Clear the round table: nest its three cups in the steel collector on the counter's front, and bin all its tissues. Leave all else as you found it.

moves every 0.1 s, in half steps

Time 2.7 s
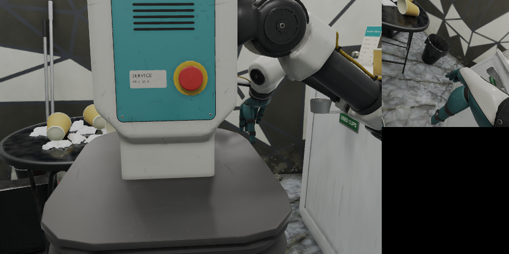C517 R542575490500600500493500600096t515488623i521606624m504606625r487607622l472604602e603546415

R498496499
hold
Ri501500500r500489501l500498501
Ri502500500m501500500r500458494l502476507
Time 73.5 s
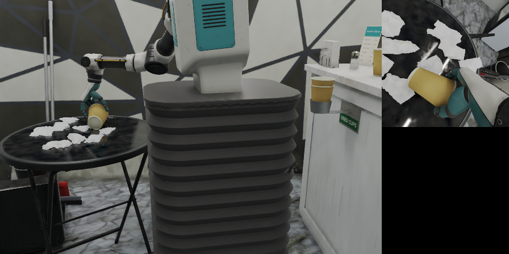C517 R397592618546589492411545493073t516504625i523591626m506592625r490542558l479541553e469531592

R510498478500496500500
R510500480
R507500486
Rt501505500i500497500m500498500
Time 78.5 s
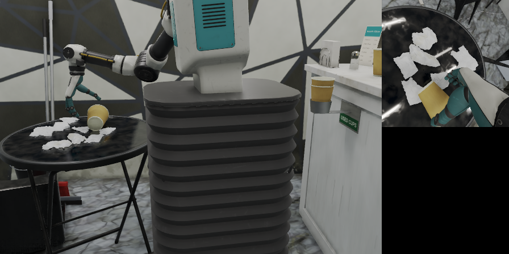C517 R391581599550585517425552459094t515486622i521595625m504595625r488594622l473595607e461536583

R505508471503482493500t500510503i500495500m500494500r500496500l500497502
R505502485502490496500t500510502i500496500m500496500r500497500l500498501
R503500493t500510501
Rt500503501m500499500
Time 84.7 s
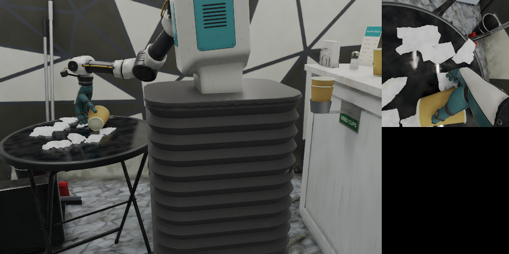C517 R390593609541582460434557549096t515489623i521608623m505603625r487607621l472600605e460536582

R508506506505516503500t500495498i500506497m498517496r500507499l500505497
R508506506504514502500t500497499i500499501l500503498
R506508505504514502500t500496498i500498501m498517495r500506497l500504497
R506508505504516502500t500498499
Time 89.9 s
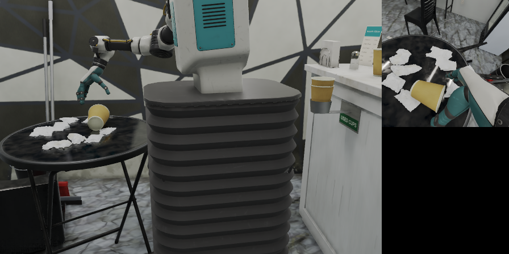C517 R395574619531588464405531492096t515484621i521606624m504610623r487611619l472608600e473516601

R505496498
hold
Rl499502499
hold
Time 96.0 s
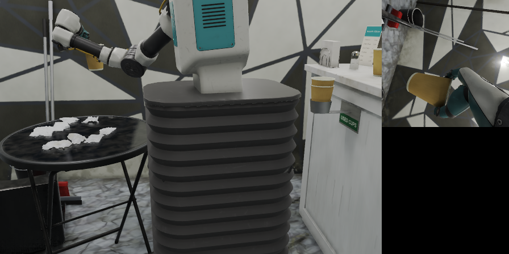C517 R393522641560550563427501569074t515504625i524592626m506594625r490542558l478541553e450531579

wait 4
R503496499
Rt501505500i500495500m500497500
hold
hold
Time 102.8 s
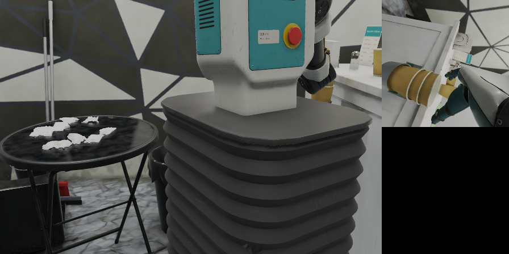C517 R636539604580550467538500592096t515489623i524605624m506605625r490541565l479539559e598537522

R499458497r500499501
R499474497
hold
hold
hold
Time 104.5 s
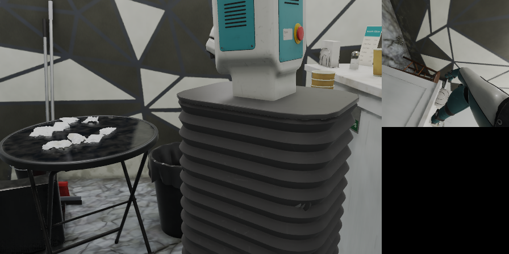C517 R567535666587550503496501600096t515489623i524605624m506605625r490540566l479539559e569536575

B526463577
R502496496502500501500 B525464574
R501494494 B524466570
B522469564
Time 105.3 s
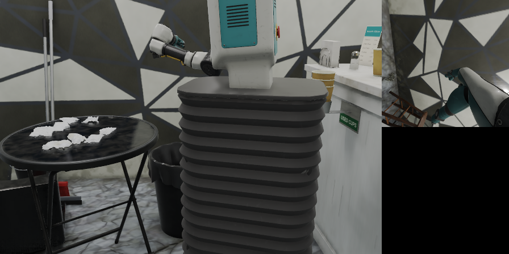C517 R493536693580550533461500592096t515489623i524605624m506605625r490540566l479539559e526536610

B505491517
B502496508
B499496507
B497491515
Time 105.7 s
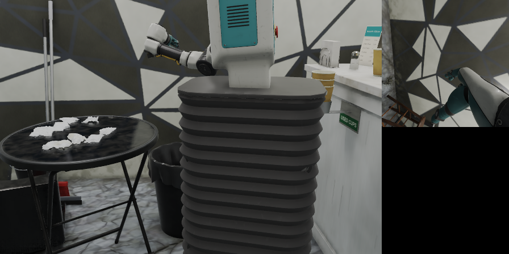C517 R487535693579550536458500591096t515489623i524605624m506605625r490540566l479539559e522536612

B496484527
B495477538
B493471548
B493467557
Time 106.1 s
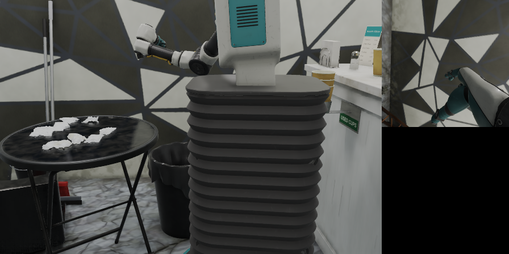C517 R469536696573550546447500585096t515489623i524605624m506605625r490540566l479539559e514536618

B492463564
B492459571
B492457574
B491455577
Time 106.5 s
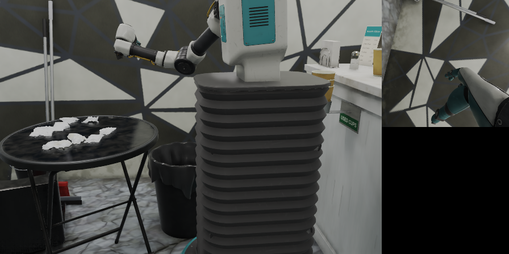C517 R436535693562550561430500571096t515489623i524605624m506605625r490540566l479539559e497536626

B491455578
B491455577
B492456574
B492459571
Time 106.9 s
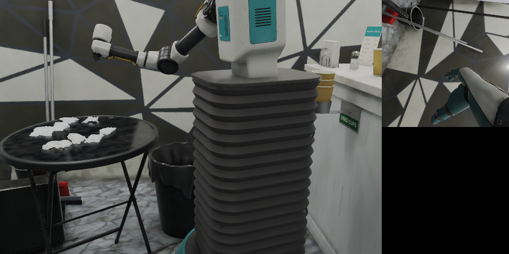C517 R402535682546550573415500553096t515489623i524605624m506605625r490540566l479539559e477536632

B492463564
B493467557
B494471549
B495477540
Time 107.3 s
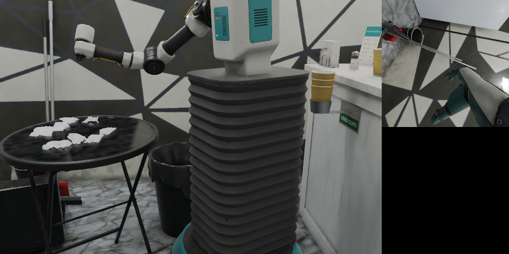C517 R380535670534550580408500539096t515489623i524605624m506605625r490540566l479539559e461536632

B496483529
B497489519
hold
hold
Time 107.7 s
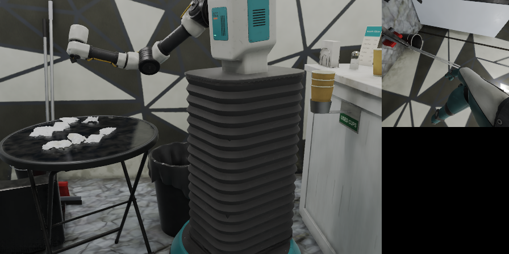C517 R374535666530550581406500534096t515489623i524605624m506605625r490540566l479539559e456536632

hold
hold
hold
R502504496495498502500
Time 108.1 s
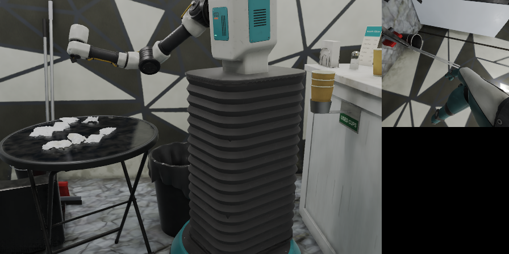C517 R374536666530551581406500534096t515489623i524605624m506605625r490540566l479539559e456536632

R502512487490494502500
R501526476485490504500
R499540466477488507500
R499550460471486506500
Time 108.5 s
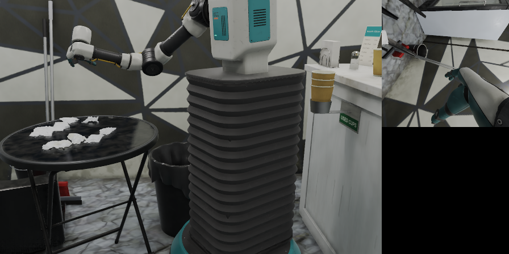C517 R373544660522562575404501527096t515489623i524605624m506605625r490540566l479539559e459538634

R500554458469484505500
R499554460469484505500
R499554460466484506500
R499556460466484506500
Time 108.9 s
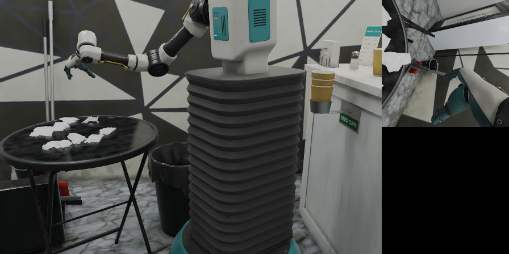C517 R372557651511579560401503515096t515489623i524605624m506605625r490540566l479539559e464539640

R501556461467484504500
R501554461465486503500
R500554462465488503500
R500554464465488503500
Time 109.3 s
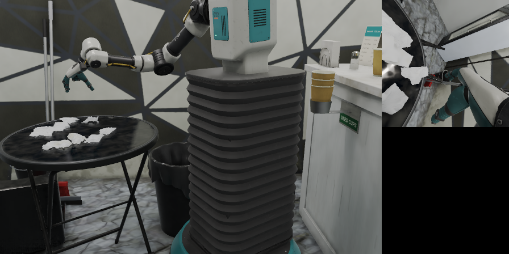C517 R372570642504592540400503504096t515489623i524605624m506605625r490540566l479539559e469539646

R501552465465488503500
R503550466464490505500
R506550470464490505500
R509550473467492504500
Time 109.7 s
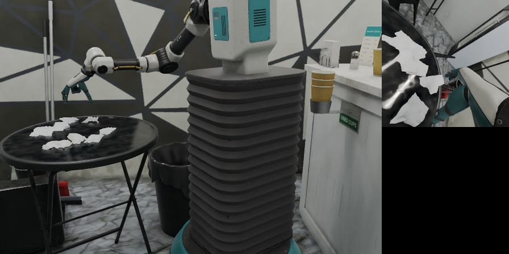C517 R372582634500599515400500495096t515489623i524605624m506605625r490540566l479539559e473538652

R510546478470494503500
R510536485477496502500
R509522491484498501500
R505508494
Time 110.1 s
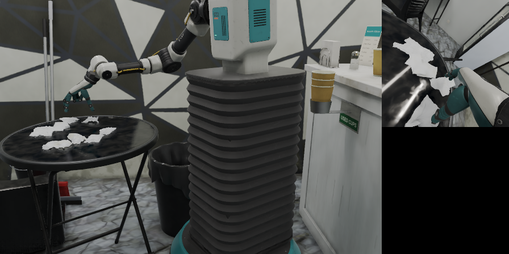C517 R374590630498600500400498493096t515489623i524605624m506605625r490540566l479539559e477538655

hold
hold
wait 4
R501496498
hold
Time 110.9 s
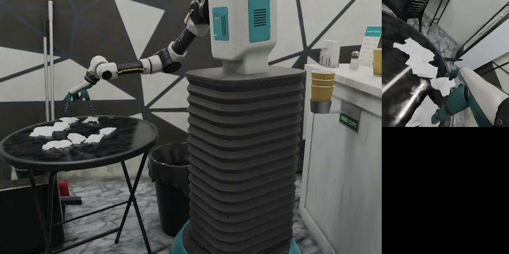C517 R373590630498600500400498493096t515489623i524605624m506605625r490540566l479539559e477538655

hold
hold
R503510499499498502500
R504526500
R504540500
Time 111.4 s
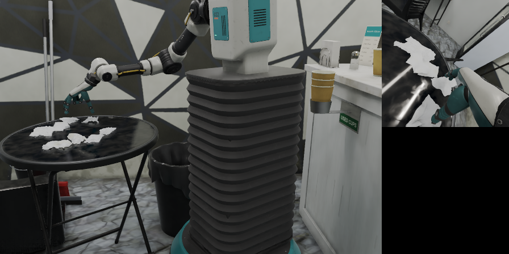C517 R374593630498600500400498492096t515489623i524605624m506605625r490540566l479539559e477540653

R503544499
R503534499
R503518499
hold
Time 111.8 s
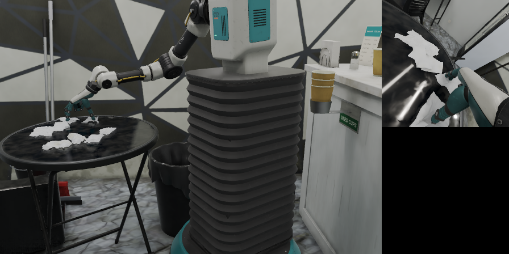C517 R374600630498600500400498492096t515489623i524605624m506605625r490540566l479539559e478544649

R503498499
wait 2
R503500499
R503502499m501500500
hold
Rt501500500m501501500
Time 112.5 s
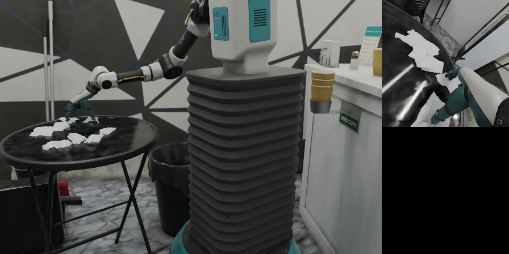C517 R374601630498600500400498492096t515488623i524605624m507606625r490540566l479539559e478544649

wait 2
Rt501503501i500499501m500499500
Rt500509501i500492501m500495500
Ri500493501
Rt500509501i500498500m500495500
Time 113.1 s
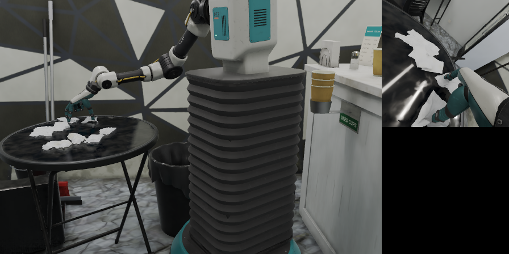C517 R374601630498600500400498492092t515493624i524597627m507602625r490540566l479539559e478544649

Rt500508501m500495500
Rt500507500m500495500
Rt500507500m500495500
Rt501507500m500495500
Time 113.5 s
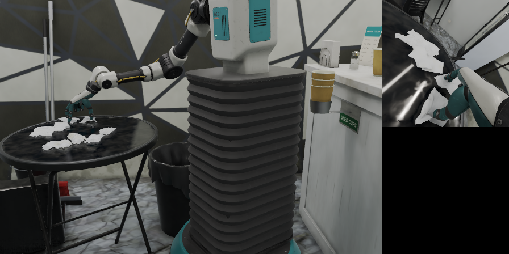C517 R374601630498600500400498492082t514499624i524596627m507596625r490540566l479539559e478544649

Rt501508500m500495500
Rt501508501i500508498m500495500
Rt500508501m500495500
Rt500508501m500495500
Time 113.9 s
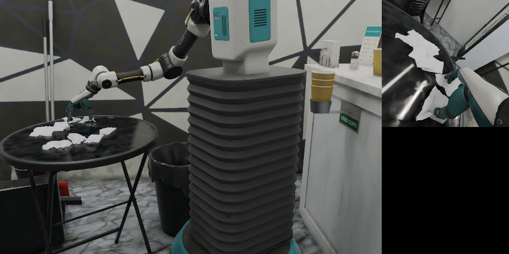C517 R374601630498600500400498492078t515503624i523601626m507590625r490540566l479539559e478544649

Rt500506500m500495500
Rm500495500
Rt501505500m500495500
Rt501506500m500495500
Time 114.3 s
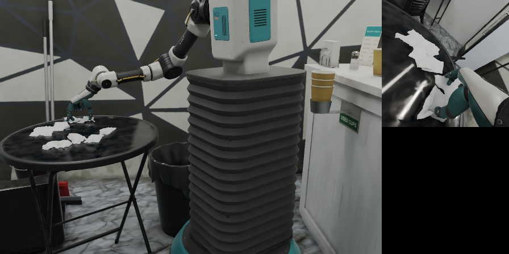C517 R374601630498600500400498492073t515505624i524603625m507584625r490540566l479539559e478544649

Rm500495500
Rt500506500m500495500
Rt500506501m500495500
Rt500506501m500495500
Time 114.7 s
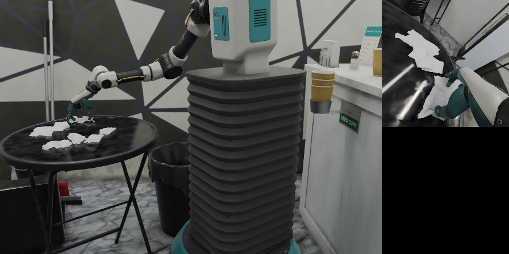C517 R374601630498600500400498492068t515507624i524603625m507577625r490540566l479539559e478544649

Rm500495500
Rt501505500m500495500
Rt501504500m500495500
Rt501500500m500495500
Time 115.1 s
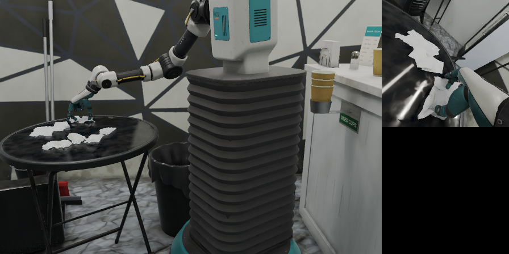C517 R374600630498600500400498492064t515508624i524603625m506571625r490540566l479539559e478544649

Rt500499500m500495500
Rm500495500
Rm500495500
Rm500495500
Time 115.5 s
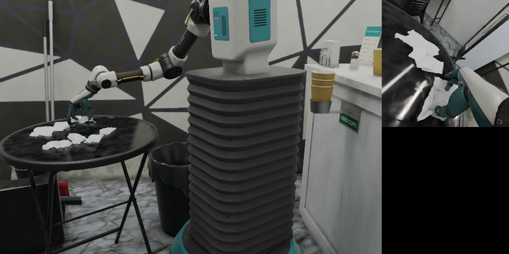C517 R374601630498600500400498492062t514507624i524603625m506565625r490540566l479539559e477544649

Rm500495500
Rm500495500
Rm500495500
Rm500495500
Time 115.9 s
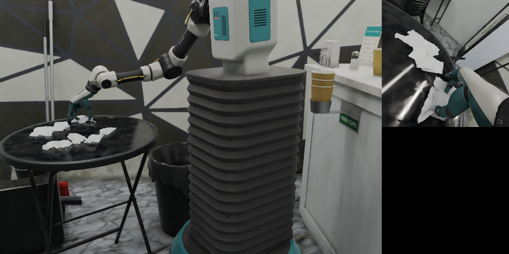C517 R374601630498600500400498492059t514507624i524603625m506558625r490540566l479539559e477544649

Rm500495500
Rm500495500
Rm500495500
Rm500495500
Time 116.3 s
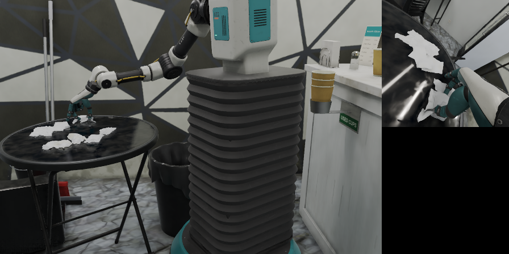C517 R374600630498600500400498492056t514507624i524603625m506552625r490540566l479539559e478544649

Rm500495500
Rt501509500i500497501m500498498
Rt502522498i500490502m499494495r500500497l500501498
Rt503534495i499484504m498490493l501500497
